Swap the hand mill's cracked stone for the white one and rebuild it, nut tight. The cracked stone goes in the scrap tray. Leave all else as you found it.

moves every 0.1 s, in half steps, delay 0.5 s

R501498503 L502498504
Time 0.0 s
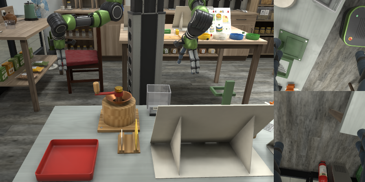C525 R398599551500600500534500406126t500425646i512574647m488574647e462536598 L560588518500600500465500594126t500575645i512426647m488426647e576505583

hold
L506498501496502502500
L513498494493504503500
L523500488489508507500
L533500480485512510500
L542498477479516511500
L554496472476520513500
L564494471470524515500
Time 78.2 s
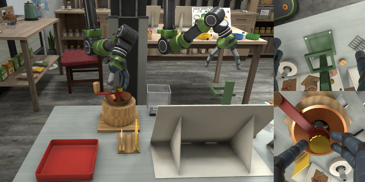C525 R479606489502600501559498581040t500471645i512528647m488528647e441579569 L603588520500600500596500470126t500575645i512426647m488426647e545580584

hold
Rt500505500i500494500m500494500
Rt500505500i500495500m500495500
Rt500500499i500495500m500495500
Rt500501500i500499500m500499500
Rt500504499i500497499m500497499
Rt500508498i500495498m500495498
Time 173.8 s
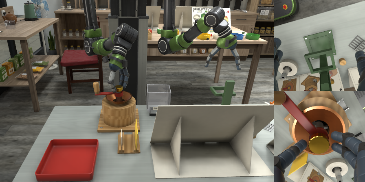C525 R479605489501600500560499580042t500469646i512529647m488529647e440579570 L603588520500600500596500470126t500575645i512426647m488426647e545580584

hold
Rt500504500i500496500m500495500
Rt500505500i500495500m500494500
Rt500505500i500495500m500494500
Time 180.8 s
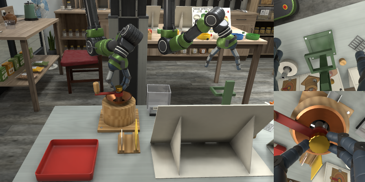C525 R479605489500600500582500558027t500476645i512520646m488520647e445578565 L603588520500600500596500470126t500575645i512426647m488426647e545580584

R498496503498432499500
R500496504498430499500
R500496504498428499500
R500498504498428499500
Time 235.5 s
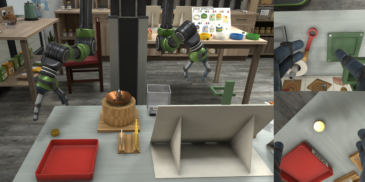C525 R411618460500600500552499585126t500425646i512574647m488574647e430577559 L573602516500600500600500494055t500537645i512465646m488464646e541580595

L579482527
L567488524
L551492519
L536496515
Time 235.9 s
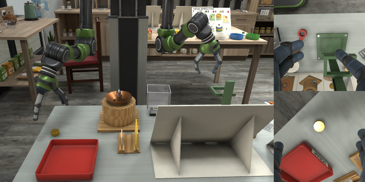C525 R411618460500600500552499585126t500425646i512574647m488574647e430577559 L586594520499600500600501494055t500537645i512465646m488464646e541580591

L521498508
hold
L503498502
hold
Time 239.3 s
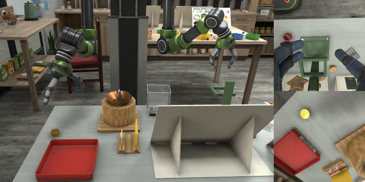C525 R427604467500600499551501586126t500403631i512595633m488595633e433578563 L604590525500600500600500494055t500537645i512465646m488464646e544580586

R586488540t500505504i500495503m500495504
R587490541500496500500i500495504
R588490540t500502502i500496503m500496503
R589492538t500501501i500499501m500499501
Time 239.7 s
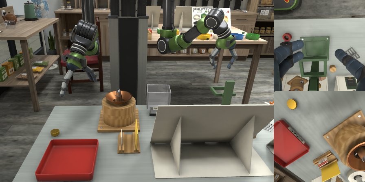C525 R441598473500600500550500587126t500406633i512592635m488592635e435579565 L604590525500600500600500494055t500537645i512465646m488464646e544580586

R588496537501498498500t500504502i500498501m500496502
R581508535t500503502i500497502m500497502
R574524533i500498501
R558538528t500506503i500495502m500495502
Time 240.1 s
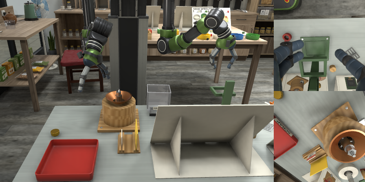C525 R456597479500600499548501588126t500411637i512588638m488588638e437579568 L604590525500600500600500494055t500537645i512465646m488464646e544580586

R543548521t500501500i500500501m500499500
R528544515t500505502i500496502m500495502
R518534509t500498500i500501501m500501500
R510520503t500500501i500499500
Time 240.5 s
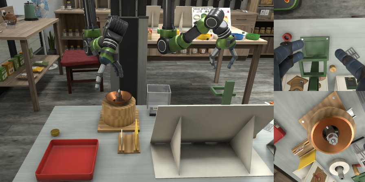C525 R471597485500600499547501588126t500415639i512585640m488584640e439579568 L604590525500600500600500494055t500537645i512465646m488464646e544580586

Rt500506503i500495502m500496502
Rt500499500i500499500m500501500
Rt500498499i500501500
hold
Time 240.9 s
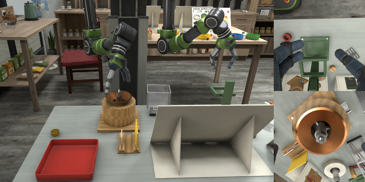C525 R478604489500600500547500588126t500418641i512582641m488581642e440579570 L604590525500600500600500494055t500537645i512465646m488464646e544580586

hold
hold
R498500503
R498504503
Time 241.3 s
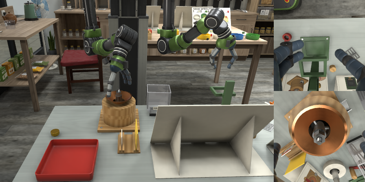C525 R479606489500600500547500588126t500419642i512580642m488580642e440579571 L604590525500600500600500494055t500537645i512465646m488464646e544580586

R498510503502500501500t500501500i500499500m500499500
R499512502
R499512502
R497512501
R496514502
R496514502t500499500i500501500m500501500
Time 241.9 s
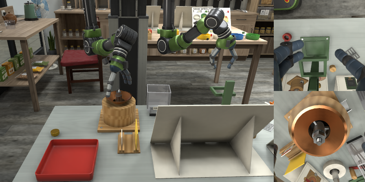C525 R479607489500600500547500588126t500416641i512583642m488582642e439579571 L604590525500600500600500494055t500537645i512465646m488464646e544580586

R499514502t500499500
R499512502
R500512500t500503501i500498501m500498501
R499512502t500501501i500499501m500499501
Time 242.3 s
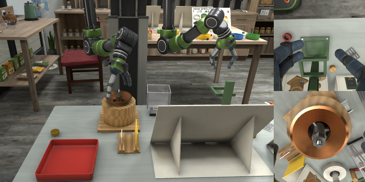C525 R479609489500600501547500588126t500417641i512581642m488581642e439579571 L604590525500600500600500494055t500537645i512465646m488464646e544580586

R499512502i500499501
R499512502
R499512502
R499514502
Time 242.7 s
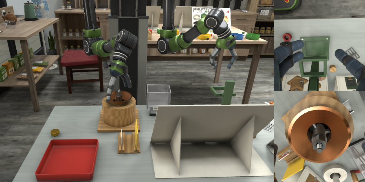C525 R479611489500600501547500588126t500416641i512582642m488582642e439579572 L604590525500600500600500494055t500537645i512465646m488464646e544580586

R499514502t500501500i500499500m500499500
R500512500
R500510500500498500500
hold
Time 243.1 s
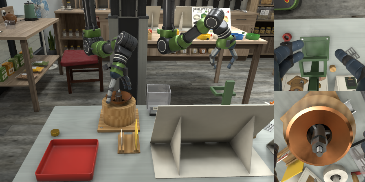C525 R479614489500600501547500588126t500417641i512582643m488581643e439579572 L604590525500600500600500494055t500537645i512465646m488464646e544580586

hold
hold
Rt500502502i500498502m500498502
Rt500504502i500496502m500496502
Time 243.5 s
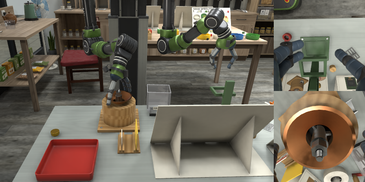C525 R479616489500600501547500588126t500418642i512580643m488580643e438579573 L604590525500600500600500494055t500537645i512465646m488464646e544580586

Rt500505503i500495503m500495503
Rt500506503i500494503m500494503
hold
Rt500505501i500495501m500495501
Rt500506500i500496500m500496500
Ri500495500m500495500
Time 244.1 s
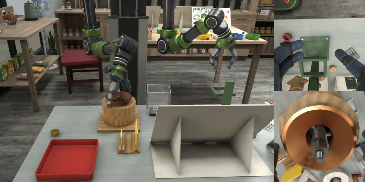C525 R479617489500600501546500589126t500420643i512579644m488579644e438579573 L604590525500600500600500494055t500537645i512465646m488464646e544580586

Rt500505500i500495500m500495500
Rt500505500i500495500m500495500
Rt500501500i500495500m500496500
Rt500499500i500495500m500496500
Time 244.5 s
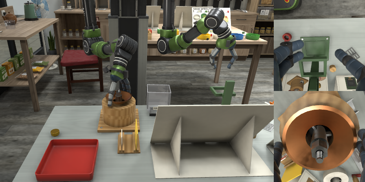C525 R479617489500600501546500589126t500426646i512573647m488573647e438579573 L604590525500600500600500494055t500537645i512465646m488464646e544580586

Rt500509503i500494502m500494502
Rt500521504i500488503m500488503
Rt500531503i500481503m500481503
Ri500480503
Ri500479503m500479503
Ri500478503
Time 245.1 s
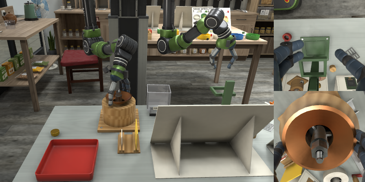C525 R479617489500600501546500589117t500430645i512564646m488565647e438579573 L604590525500600500600500494055t500537645i512465646m488464646e544580586

R498498503
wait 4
R499494502
R499492502
R500488504
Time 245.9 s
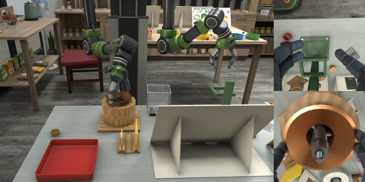C525 R479617489500600500546500589112t500435646i512565647m488565647e438579573 L604590525500600500600500494055t500537645i512465646m488464646e544580586

R500486504
R498484503
R499484502
R500482500
R500484500
R500484500
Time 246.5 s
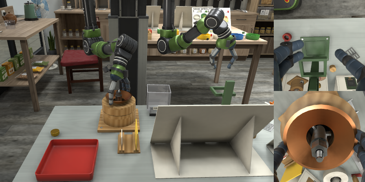C525 R479616489500600501546500589112t500435646i512565647m488565647e438579573 L604590525500600500600500494055t500537645i512465646m488464646e544580586

R499488502
hold
hold
hold
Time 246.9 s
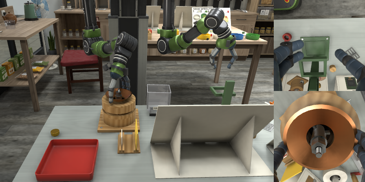C525 R479614489500600501546500589112t500435646i512565647m488565647e438579572 L604590525500600500600500494055t500537645i512465646m488464646e544580586

R497484501498500499500
R497468501
R497448501
R499432502498502499500
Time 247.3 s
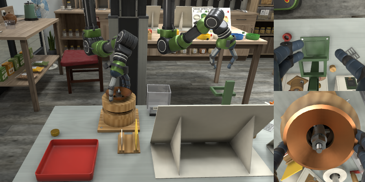C525 R479612489500600501546500589112t500435646i512565647m488565647e439579572 L604590525500600500600500494055t500537645i512465646m488464646e544580586

R498424503
R498422503
R495420504
R490424505
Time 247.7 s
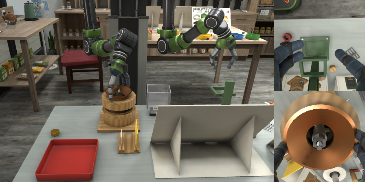C525 R479609489500600500546500589112t500435646i512565647m488565647e439579572 L604590525500600500600500494055t500537645i512465646m488464646e544580586

R469442509
R446466512
R428484515502502501500
R421490515 L498498503
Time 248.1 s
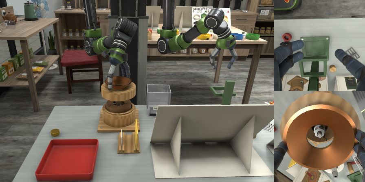C525 R479596489501600499547500588112t500436646i512565647m488565647e441579569 L604590525500600500600500494055t500537645i512465646m488464646e544580586

R419494514500504500500
R419496514500504500500
R421496515500504500500
R421496518
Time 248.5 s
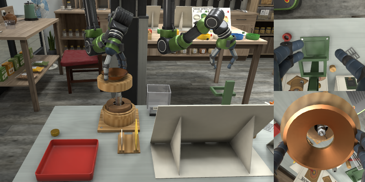C525 R473588490501600499547500588112t500436646i512565647m488565647e442578566 L605590525500600500600500494055t500537645i512465646m488464646e544580586

R422500521500504500500
R421506522
R422514521499506502500
R423520519499506502500
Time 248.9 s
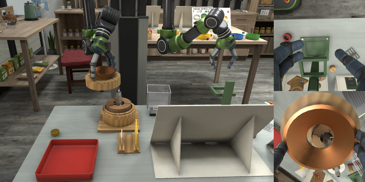C525 R460587492501600500549500587112t500436646i512565647m488565647e437579571 L604590525500600500600500494055t500537645i512465646m488464646e544580586

R427526516499506502500
R430534516500506500500
R433542518500506500500
R436548517
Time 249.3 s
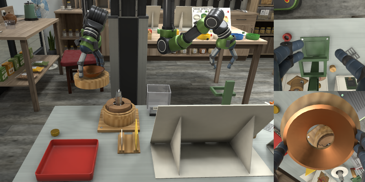C525 R446587495501600500551499586112t500436646i512565647m488565647e433580578 L604590525500600500600500494055t500537645i512465646m488464646e544580586

R447556514499504502500
R462562509
R478570505
R489574503
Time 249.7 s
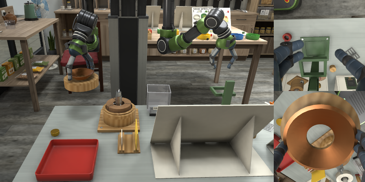C525 R434593498501600500554500584112t500436646i512565647m488565647e431580586 L604590525500600500600500494055t500537645i512465646m488464646e544580586

R496578502
R499578502
R501578503
R501578505
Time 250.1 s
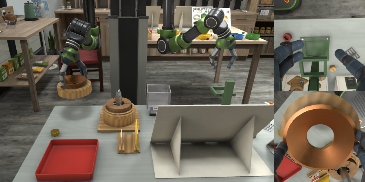C525 R426603500501600500555500583112t500436646i512565647m488565647e432579594 L604590525500600500600500494055t500537645i512465646m488464646e544580586

R501572503
R502562501
R502546501
R501532503
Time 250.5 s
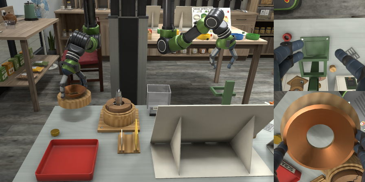C525 R425616499501600500556500583112t500436646i512565647m488565647e432578598 L604590525500600500600500494055t500537645i512465646m488464646e544580586

hold
hold
R499500502
hold
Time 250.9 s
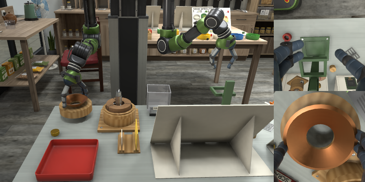C525 R425628499500600500556500583112t500436646i512565647m488565647e432578600 L604590525500600500600500494055t500537645i512465646m488464646e544580586

hold
Rt500525502i500477503
R499500502
R499502502
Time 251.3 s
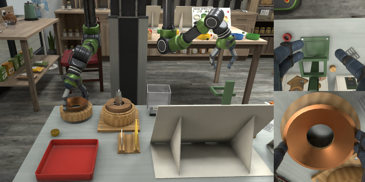C525 R425632500500600500556500583112t500436646i512565647m488565647e431578601 L604590525500600500600500494055t500537645i512465646m488464646e544580586

R498504503
R498504503
R500506504
R501506503
R501508503
R501506503
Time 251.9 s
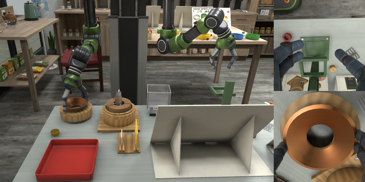C525 R425632500500600500556500583112t500436646i512565647m488564647e431578601 L604590525500600500600500494055t500537645i512465646m488464646e544580586

R499506502
R499506502
R499506502
R500506500
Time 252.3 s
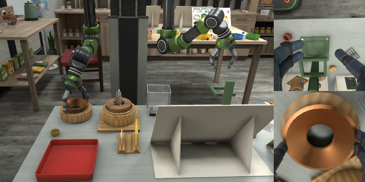C525 R425634500500600500556500583112t500436646i512565647m488564647e431578601 L604590525500600500600500494055t500537645i512465646m488464646e544580586

R500506500
R499498502
hold
hold
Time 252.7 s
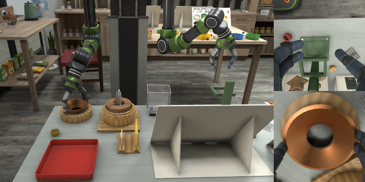C525 R425635500500600500556500583112t500436646i512565647m488564647e431578601 L604590525500600500600500494055t500537645i512465646m488464646e544580586

hold
hold
hold
Rt500521503i500480503m500482503
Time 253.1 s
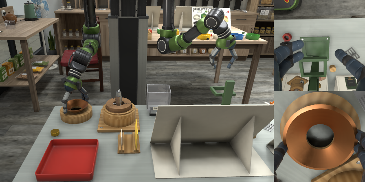C525 R425635500501600500556500583112t500436645i512565647m488564647e432578601 L604590526500600500600500494055t500537645i512465646m488464646e544580586

Rt500509502i500492502m500493502
Rt500499500i500501500m500501500
Rt500498500i500502500m500502500
Rt500497500i500503500m500503500
Rt500497500i500503500m500503500
Rt500489499i500510498m500510498
R502500501t500487497i500511497m500511496
Rt500490497m500509497
Rt500496498
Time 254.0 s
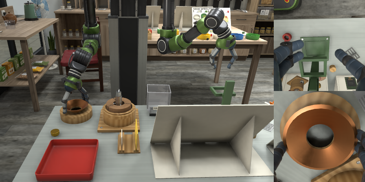C525 R425635500500600500556500583119t500432645i512568646m488568647e432578601 L604590525500600500600500494055t500537645i512465646m488464646e544580586

R499498502t500498499i500502499m500503499
R499492502
R498484503
R498468503
R498454503
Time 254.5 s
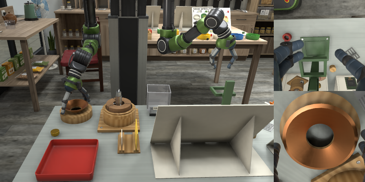C525 R425635500500600500556500583126t500419642i512579644m488579644e431578601 L604590525500600500600500494055t500537645i512465646m488464646e544580586

R499460502
R499474502
hold
hold
hold
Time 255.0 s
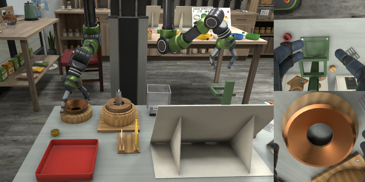C525 R425633500501600499556500583126t500418642i512580643m488580643e431578601 L604590525500600500600500494055t500537645i512465646m488464646e544580586

R503484499t500503501i500499501m500498501
R505464499t500506503i500495503m500494503
R514440497502498501500t500506503i500494503
R523424497t500508503i500492503m500490503
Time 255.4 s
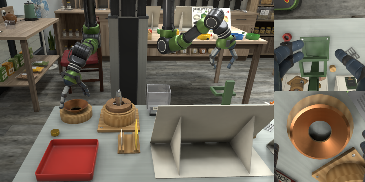C525 R425628500500600499556500583126t500418642i512580643m488580643e432578601 L604590525500600500600500494055t500537645i512465646m488464646e544580586

R534418495500496500500t500504501i500493501m500495501
R544418494501496498500t500507501i500491501m500492501
R556426489501494498500t500505500m500495500
R564434487501494498500t500508500i500493500m500492500
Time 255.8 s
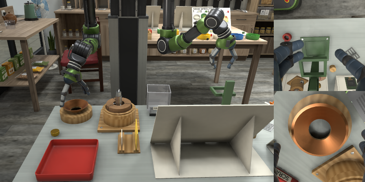C525 R426624499500600499556500583126t500422644i512578645m488578645e431578601 L604590525500600500600500494055t500537645i512465646m488464646e544580586

R573444488500494500500t500506500i500501500m500499500
R579450489500494500500t500506502i500496501m500496501
R582458489500494500500t500502500i500498500m500498500
R583464487501494498500t500509499i500490499m500489499
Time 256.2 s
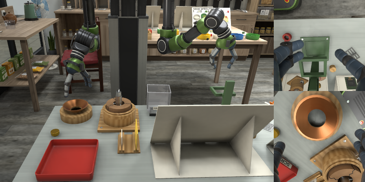C525 R431611498500600500554500584122t500429646i512568647m488569647e430579597 L604590525500600500600500494055t500537645i512465646m488464646e544580586

R585472484501492498500i500491499m500490499
R586478482t500510499i500490499m500490499
R589486481500494500500t500511500i500489500m500489500
R591492481500494500500t500505500i500497500m500496500
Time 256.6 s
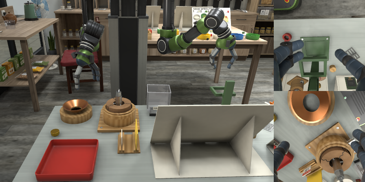C525 R444601496500600500551500586110t500437647i512565647m488564647e430580588 L604590525500600500600500494055t500537645i512465646m488464646e544580586

R593500482501492498500t500513500i500491500m500490500
R589508481501492498500t500506500i500494500m500494500
R572520485t500510500i500488500m500489500
R551532489t500505500i500495500m500495500
